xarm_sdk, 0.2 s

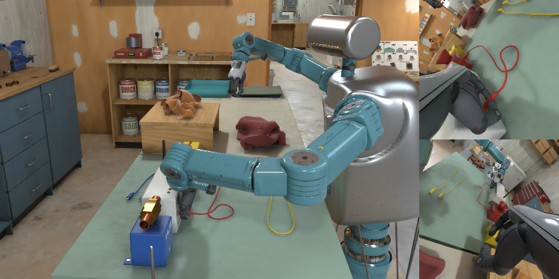R 479 -228 223, 0 0 -100, 21 98 0, 12, tips 17 27 106, 18 66 108, 6 43 74. L 530 362 30, 15 1 -99, -3 100 0, 0, tips 21 -36 106, 19 -57 107, 7 -46 63. Camera 263 1313 570, 20 -93 -32, -98 -20 0
right.set_servo_cartesian([479.4, -228.5, 223.1, 179.7, -0.1, 167.7])
right.set_gripper_position(110)
right.move_thumb(17.4, 27.3, 106.2)
right.move_index(17.6, 66.2, 107.9)
right.move_middle(6.4, 43.3, 74.2)
left.set_servo_cartesian([529.8, 362.4, 30.2, 180.0, 8.5, -178.1])
left.set_gripper_position(4)
left.move_thumb(21.1, -35.7, 105.7)
left.move_index(18.6, -56.5, 107.4)
left.move_middle(6.5, -45.7, 62.5)

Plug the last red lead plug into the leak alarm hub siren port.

right.set_servo_cartesian([481.4, -228.3, 222.0, 179.8, -0.2, 167.7])
right.set_gripper_position(113)
right.move_thumb(17.3, 27.1, 106.2)
right.move_index(17.7, 65.9, 107.7)
right.move_middle(6.4, 43.4, 73.6)
left.set_servo_cartesian([538.0, 364.1, 31.1, 180.0, 9.0, -177.7])
left.set_gripper_position(5)
left.move_thumb(20.8, -53.6, 94.8)
left.move_index(22.6, -38.5, 95.5)
left.move_middle(6.6, -45.6, 62.6)
